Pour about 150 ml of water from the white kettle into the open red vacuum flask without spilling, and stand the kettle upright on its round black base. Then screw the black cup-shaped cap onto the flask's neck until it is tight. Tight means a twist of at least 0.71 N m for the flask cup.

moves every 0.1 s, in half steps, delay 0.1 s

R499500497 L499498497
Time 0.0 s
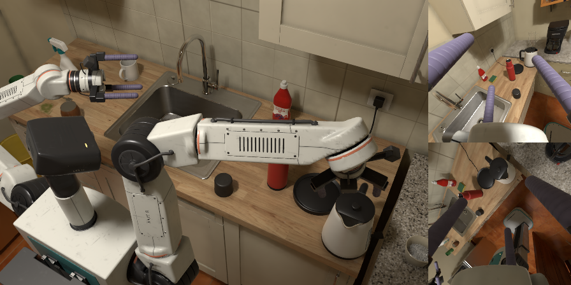C547 R568695397524590536580502440116e457656391 L437693494600507505505504400116e285731485

hold
R501500498
R504500502
R504502505501500498500
R506504505504498497500
R507504508
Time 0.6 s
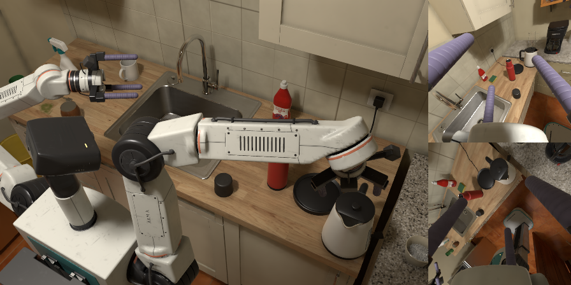C547 R568696398525590536580502440116e458656392 L437693494600507505505503400116e286731485

R510504512502498496500
R512506515 L500498496
R511508517505500496500e501500498
R514510521505498496500e500498496
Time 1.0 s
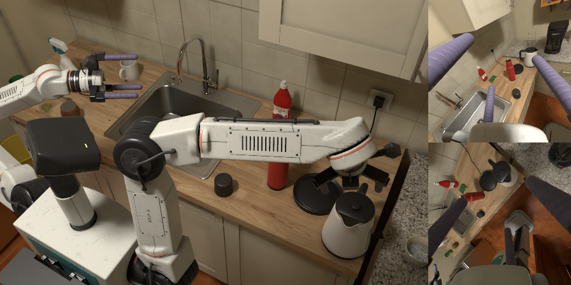C547 R571697402526589538581501441116e458656392 L437693493600507505505503400116e286731485

R514510521505498496500e502500501
R515512524505498494500e503502504
R516512529504498493500e502502505
R518512530504498493500e504500505
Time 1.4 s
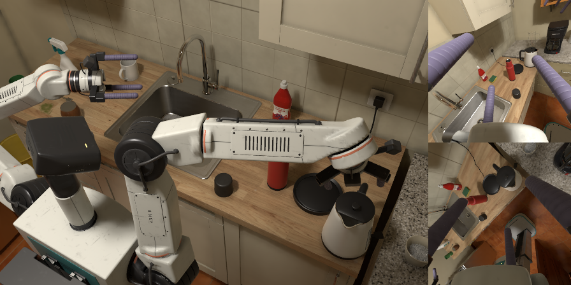C547 R574700407529586542582500442116e459656392 L437693493600507505505504400116e286731485

R518514530505498494500e504500505
R519518533506498492500e504502505
R521518533505498491500e502502505
R520518535505500491500e504502505
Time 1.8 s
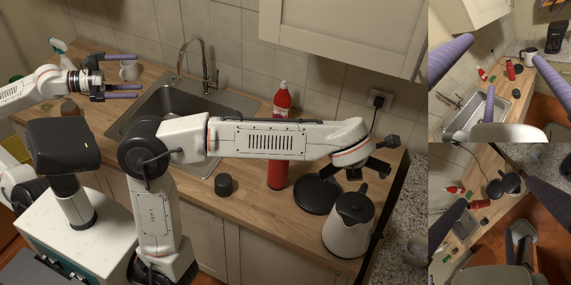C547 R578704415533583545583498444116e460657393 L437693493600507505505503400116e286731485

R519518537505500491500e504502505
R519520537505498491500e503502506
R519522537506498489500e505500507
R519524537506500489500e503500506
